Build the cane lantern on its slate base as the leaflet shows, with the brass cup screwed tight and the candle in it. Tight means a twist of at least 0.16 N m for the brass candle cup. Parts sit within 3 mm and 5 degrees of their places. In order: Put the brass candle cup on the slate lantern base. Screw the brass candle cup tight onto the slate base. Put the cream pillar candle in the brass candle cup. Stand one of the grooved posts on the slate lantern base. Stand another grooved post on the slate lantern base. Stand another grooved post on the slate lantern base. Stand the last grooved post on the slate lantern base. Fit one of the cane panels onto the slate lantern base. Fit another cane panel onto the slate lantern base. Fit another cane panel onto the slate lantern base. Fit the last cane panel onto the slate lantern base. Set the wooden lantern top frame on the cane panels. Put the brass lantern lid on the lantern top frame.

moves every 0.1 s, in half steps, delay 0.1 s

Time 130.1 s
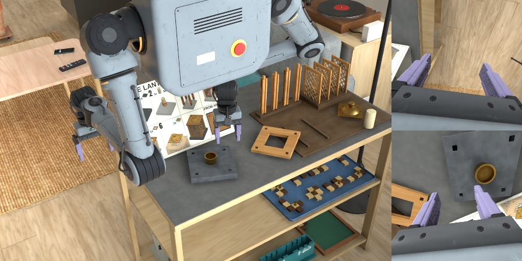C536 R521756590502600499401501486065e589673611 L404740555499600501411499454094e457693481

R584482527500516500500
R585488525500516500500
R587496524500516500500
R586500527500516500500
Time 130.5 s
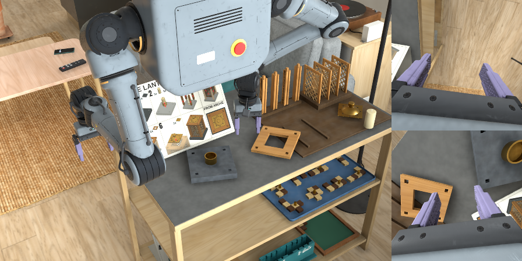C536 R543753597502600499400502500065e610651611 L404740555499600501411499454094e457692481

R585500525501516502500
R587498524501516502500
R587498524500516500500
R585500525500516500500
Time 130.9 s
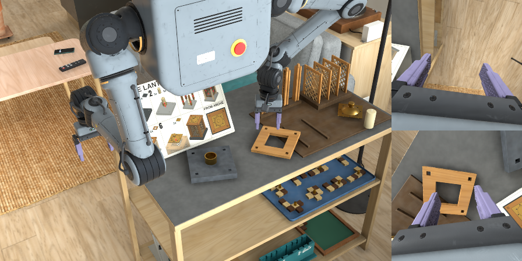C536 R560752601501600499401501511065e618637609 L404740555499600501411499454094e457692481

R587500524500516500500
R588498523500516500500
R587498524500516500500
R587498524500516500500
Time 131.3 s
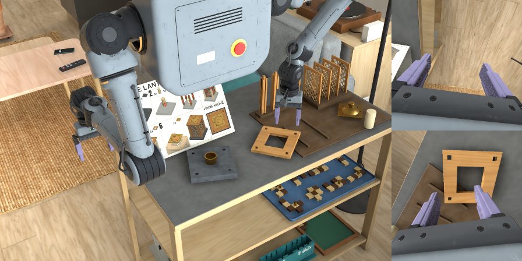C536 R579752607501600499403502523065e622622609 L404740555499600501411499454094e457692481

R587498524500516500500
R588500523500516500500
R587500524500518500500
R587500524500518500500
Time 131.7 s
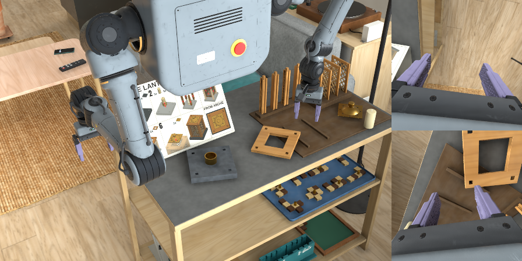C536 R601752613501600498407502537065e622611608 L404740555499600501411499454094e457692481

R588498526500516500500
R587498524500516500500
R588500523500516500500
R588500523500516500500
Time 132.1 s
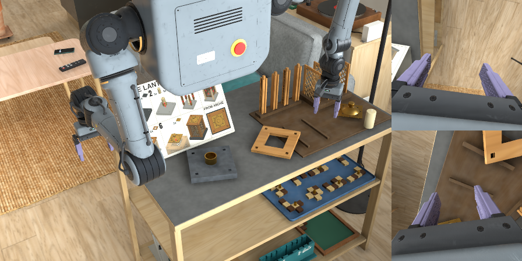C536 R618752618500600498412501547065e622609608 L404740555499600501411499454094e457692481

R587498524500516500500
R584498524502516499500
R585500525502516499500
R587500524500516500500
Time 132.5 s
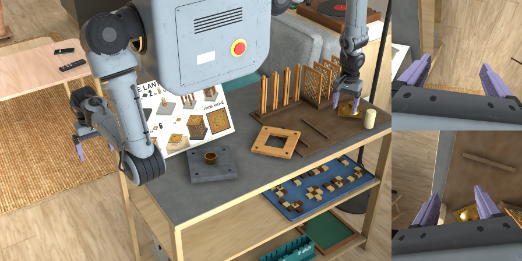C536 R637752623500600498419501558065e623609608 L404740555499600501411499454094e457692481

R585498525500516500500
R581496524500516500500
R570498519500514500500
R554498514502510499500
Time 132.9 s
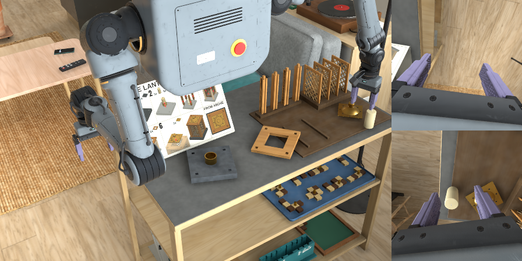C536 R656751628500600498426501568065e623615607 L404740555499600501411499454094e457692481

R536500510502506499500
R522500506500504500500
hold
hold
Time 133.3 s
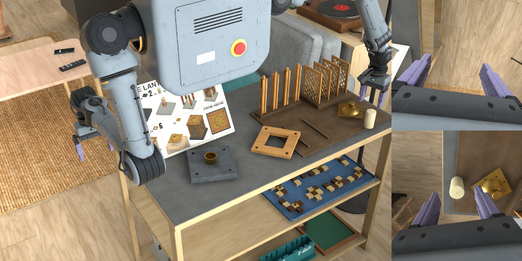C536 R663751630499600498430501571065e623619607 L404740555499600501411499454094e457692481

hold
hold
R502504503500496500500
R506512505500492500503
R508520507499484498500
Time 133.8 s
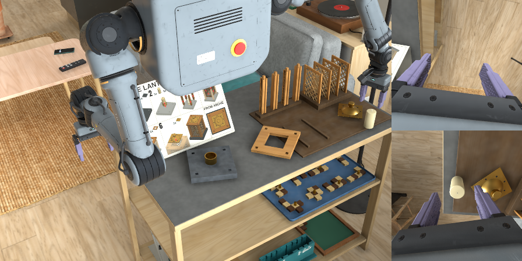C536 R663751630500600498429501570065e623620607 L404740555499600501411499454094e457692481

R509526508499478498497
R511532511502474499500
R512538509502472499495
R508544507500472500500
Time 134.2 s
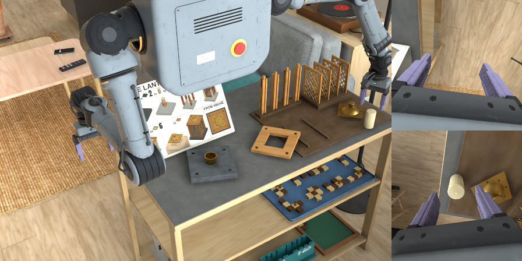C536 R666758633501600498417501556068e622631606 L404740555499600501411499454094e457692481

R505548504500474500500
R503544500500478500500
R500538500499482498500
R500526500500488497500
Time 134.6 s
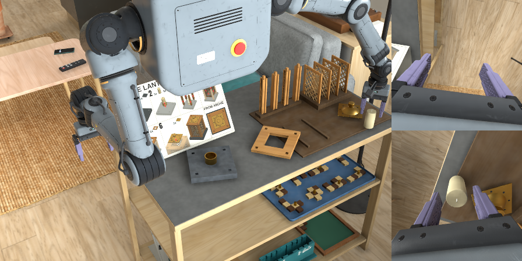C536 R667767633500600498409501541060e619642604 L404740555499600501411499454094e457692481

R501516502502494499500
R503506500500498500503
hold
hold
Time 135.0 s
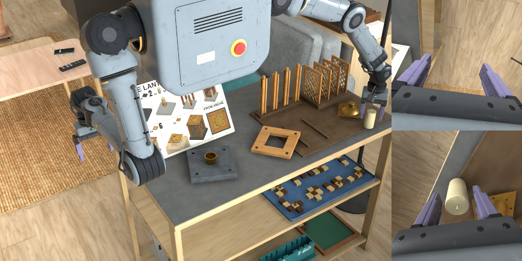C536 R667771633501600498406502535060e616648604 L404740555499600501411499454094e457692481

hold
R500500500500500500495
R500500500
hold
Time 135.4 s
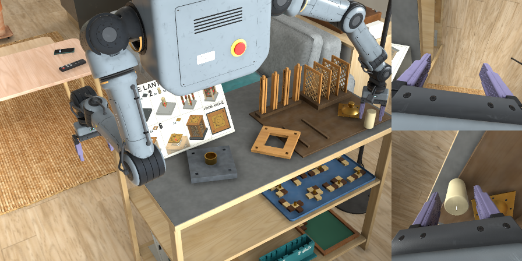C536 R667771633501600498406502535063e617647604 L404740555499600501411499454094e457692481

R500500500500500500505
hold
hold
R500500500500500500496
hold
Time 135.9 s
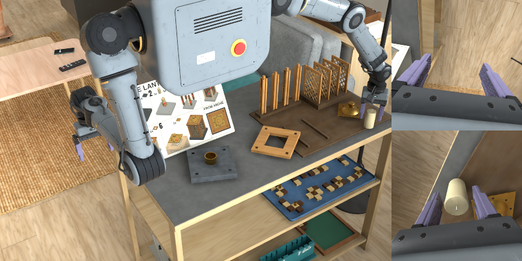C536 R667771633501600498406502535054e616648604 L404740555499600501411499454094e457692481

R500500500500500500496
hold
R500500500500500500496
hold
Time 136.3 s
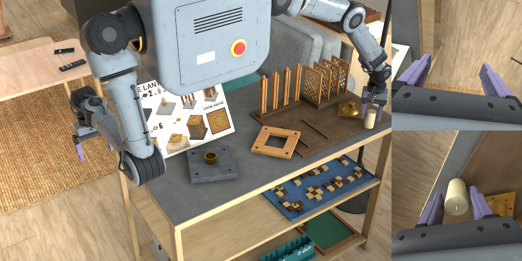C536 R667771633501600498406502535046e616648604 L404740555499600501411499454094e457692481

R500500500500500500496
hold
R500500500500500500496
hold
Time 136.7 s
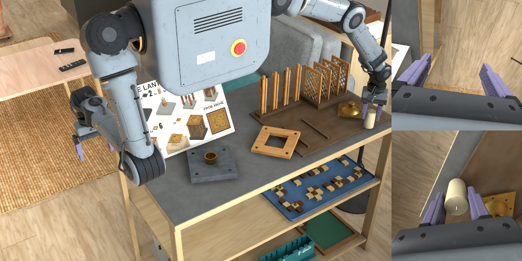C536 R667771633501600498406502535038e616648604 L404740555499600501411499454094e457692481

R500500500500500500496
hold
R500500500500500500496
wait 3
R500486500
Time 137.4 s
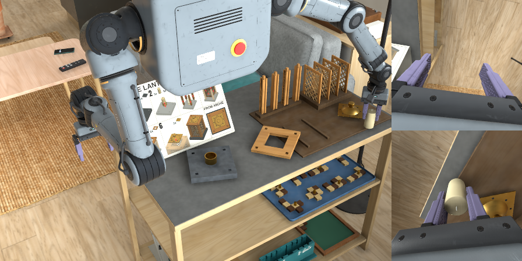C536 R667771633501600498406502535037e616648604 L404740555499600501411499454094e457692481

R499472498
R498452497
R489442496500498500500
R471446492500494500500
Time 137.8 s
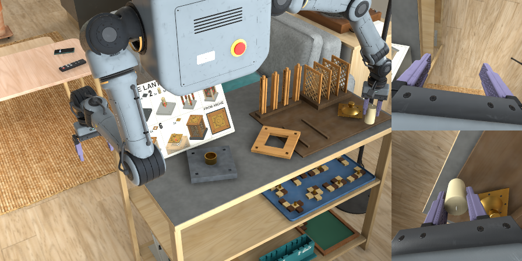C536 R666763633502600498406502535037e620638605 L404740555499600501411499454094e457692481

R449458483498488501500
R430476478498482501500
R419490476500480500500
R411496473501478502500
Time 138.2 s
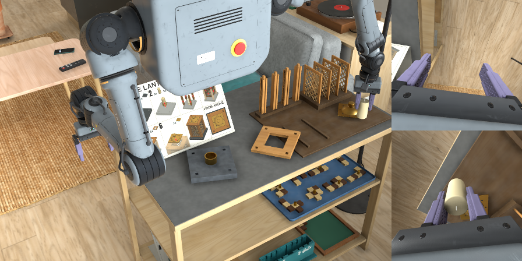C536 R654756629502600498403502525037e623621607 L404740555499600501411499454094e457692481

R411494473498478501500
R412494474498478501500e505474496
R412496474498478501500
R412498474500478500500
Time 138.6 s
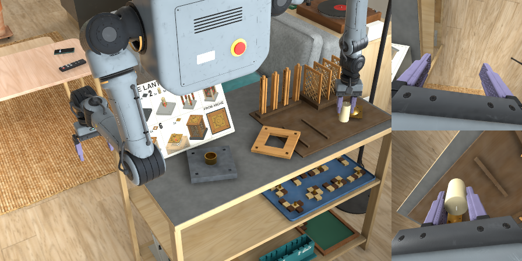C536 R631754623502600499400502506037e623612607 L404740555499600501411499454094e457692481

R412496471500478500500
R412496474498478501500
R411498475498480501500
R409498474500480500500
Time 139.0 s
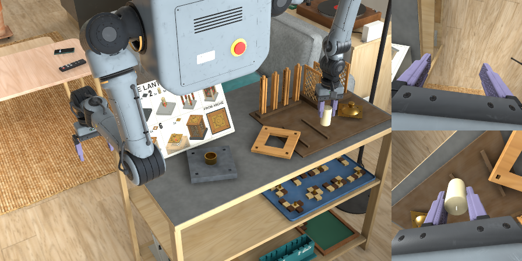C536 R611754617502600498401502489037e623611607 L404740555499600501411499454094e457692481

R409496474500478500500
R411496473498478501500
R411496475498478501500
R411496475500478500500
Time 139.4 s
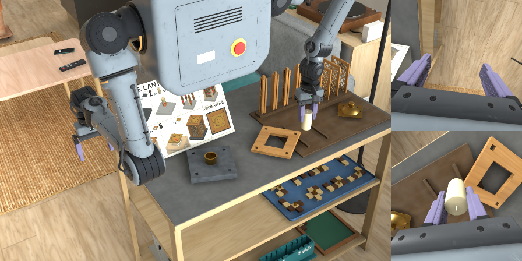C536 R594753612502600499403502474037e623614608 L404740555499600501411499454094e457692481

R411496473500478500500
R411498473500478500500
R411498473500478500500
R409498474500478500500
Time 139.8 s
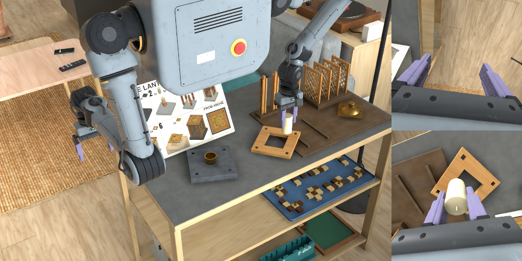C536 R574752606503600499409502458037e621622609 L404740555499600501411499454094e457692481

R412496474500478500500
R411494475500480500500
R411494473500480500500
R411496473500478500500
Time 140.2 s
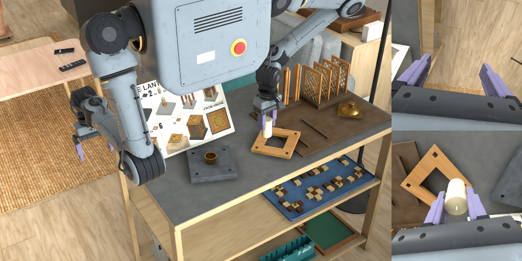C536 R554751600503600500417502444037e617636611 L404740555499600501411499454094e457692481

R411496473500478500500e445582520
R414496473500478500500
R413498476500478500500
R415504475499480498500
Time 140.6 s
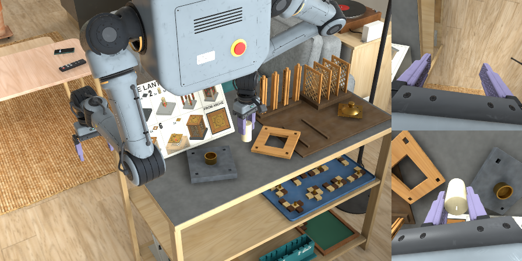C536 R534750594502600500428502430037e605654614 L404740555498600501411499454094e457692481

R412508474499482498500
R412516471500486500500e395564518
R418522472500488500500e391542528
R429522476500490500500e399522532
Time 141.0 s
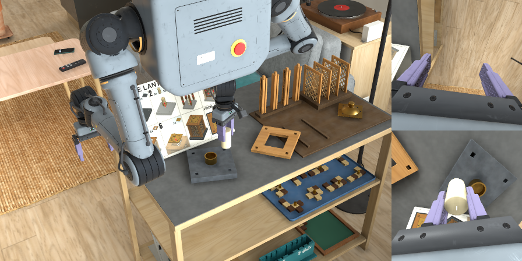C536 R515753588502600500438502422037e584671617 L404740555498600501411499454094e457692481

R443518481500494500500e415510527
R462514486500496500500
R476508491
hold
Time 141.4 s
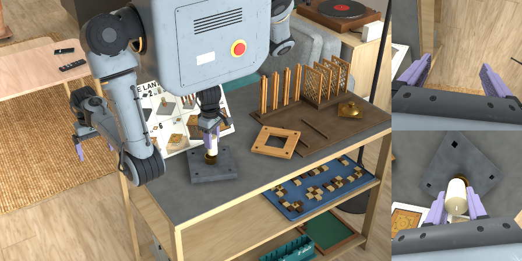C536 R504757585502600501442502419037e566675622 L404740555498600501411499454094e457693481

R497500500
hold
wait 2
R499500498
R498502497
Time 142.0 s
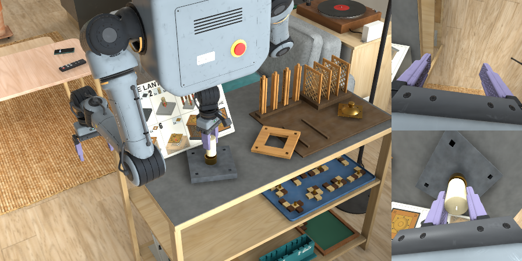C536 R503757584502600500441502419037e565676622 L404740555499600501411499454094e457693481

R498504497
R499504498
R500504500
R500504500
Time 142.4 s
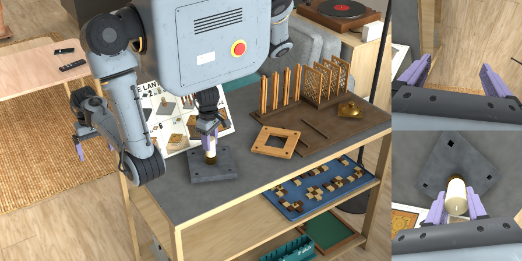C536 R502758584502600500442502419037e564676621 L404740555499600501411499454094e457693481

R501506502
R501506502
R502506499
hold
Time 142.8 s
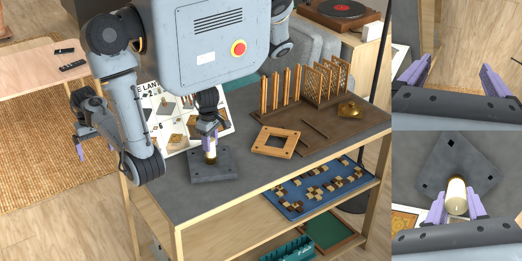C536 R503759584502600500442502419037e565676621 L404740555499600501411499454094e457693481

R500504500
R500500500
hold
hold
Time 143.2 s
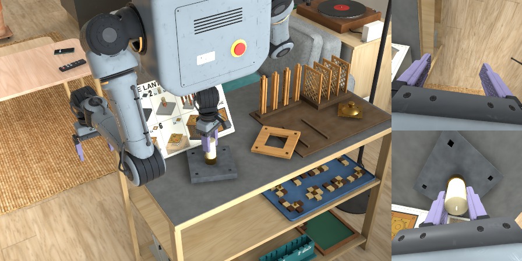C536 R503760584502600501441502419037e565676621 L404740555499600501411499454094e457693481

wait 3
R500500500499498498504
R500502500
R500506500500500500500
hold
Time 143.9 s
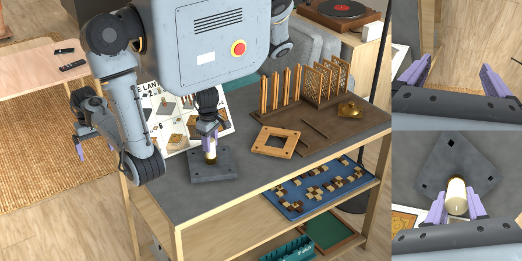C536 R502760584503600500442502418037e564676621 L404740555499600501411499454094e457693481

R502504499
R502504499
hold
R502502499
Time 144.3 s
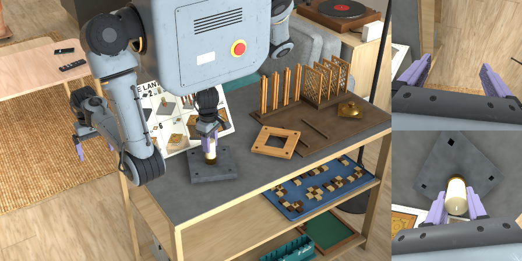C536 R502761584502600500442502419037e565676621 L404740555499600501411499454094e457693481

R502504499
R502506499
R502506499
R502506499
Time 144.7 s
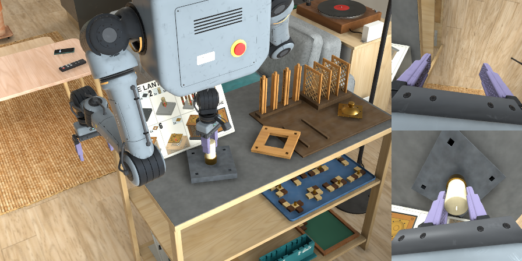C536 R502762584502600501442502419037e565676621 L404740555499600501411499454094e457693481

hold
R502504499
R502504499
R502504499
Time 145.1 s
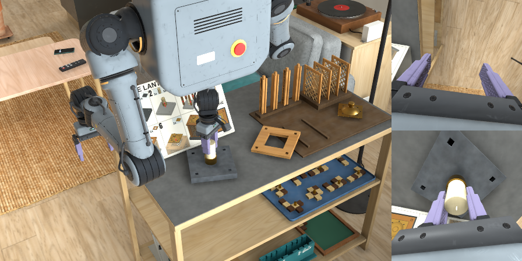C536 R502763584502600500442502419037e565677620 L404740555499600501411499454094e457693481

R502506499
R502506499
R502504499
R502504499
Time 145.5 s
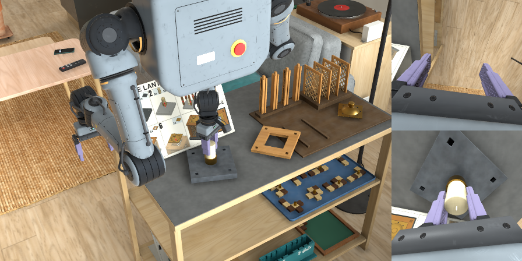C536 R502764584502600501442502419037e565677620 L404740555499600501411499454094e457693481

hold
R502506499
hold
R503504498
hold
R500504497
R499506498
R500506500
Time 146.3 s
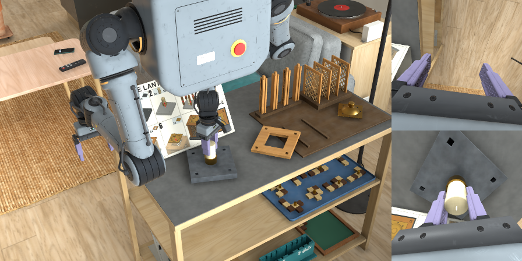C536 R502764584502600501442502419037e565677620 L404740555499600501411499454094e457693481

R503504500
hold
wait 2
R504504499
R506506498
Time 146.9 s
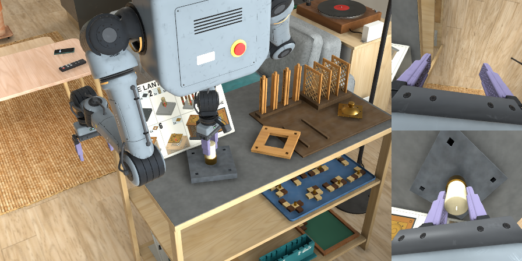C536 R502764584502600500442501419037e566677620 L404740555499600501411499454094e457693481

R505506496
hold
R504504495
R502504493
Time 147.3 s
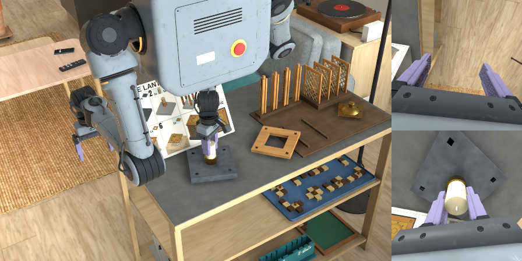C536 R502764584502600501442501419037e566677620 L404740555499600501411499454094e457693481

R501506494
hold
R498506494
R496504495
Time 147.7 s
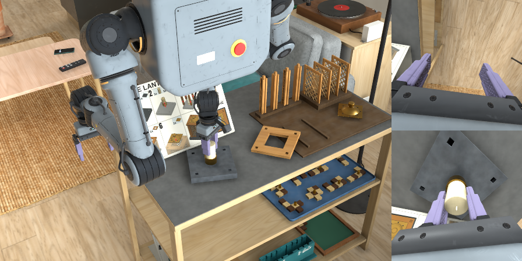C536 R502764584502600501442502419037e565677620 L404740555499600501411499454094e457693481

R498504497
hold
R497504500
R496504501
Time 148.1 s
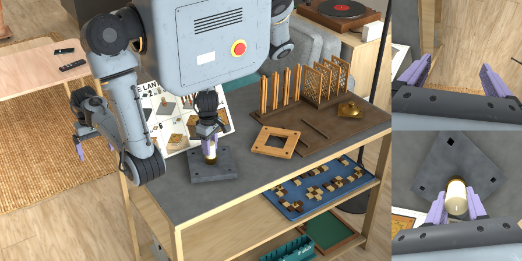C536 R502764584503600501442502418037e565677620 L404740555499600501411499454094e457693481

R498504501
R500504503
hold
R501504504
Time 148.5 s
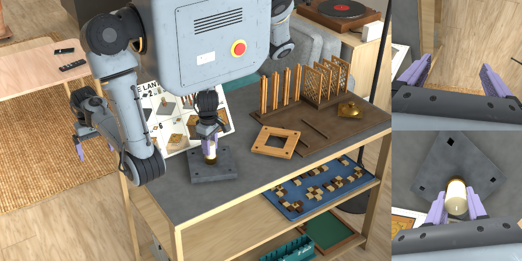C536 R502764584502600500442501419037e565677620 L404740555499600501411499454094e457693481

R504504505
R505504504
R504504502
R506504501
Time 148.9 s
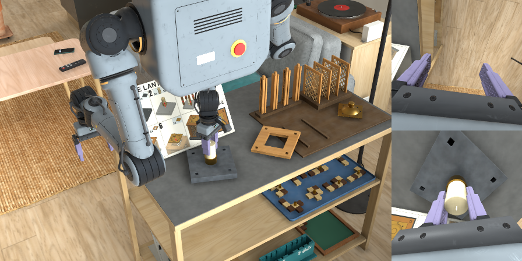C536 R503764584502600500442501418037e566676620 L404740555499600501411499454094e457693481

R506506498
hold
R505506496
R505506494
